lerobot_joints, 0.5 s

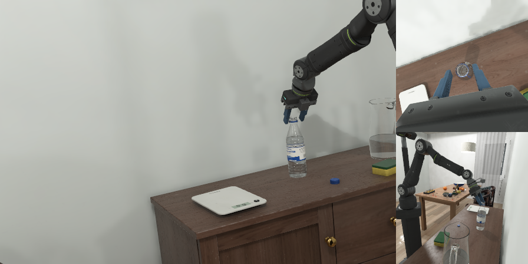R joints -50 36 77 -10 33 -163, 490 527 1010, 43 37 -82, 64 -77 0, 50. Camera -1491 32 1421, 90 39 -20, 37 -92 -12
{"j1.pos": -50.0, "j2.pos": 36.1, "j3.pos": 76.8, "j4.pos": -10.3, "j5.pos": 33.2, "j6.pos": -163.0, "grip.pos": 45}

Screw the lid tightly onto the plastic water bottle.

{"j1.pos": -48.1, "j2.pos": 29.8, "j3.pos": 86.0, "j4.pos": -5.7, "j5.pos": 38.1, "j6.pos": -166.3, "grip.pos": 49}
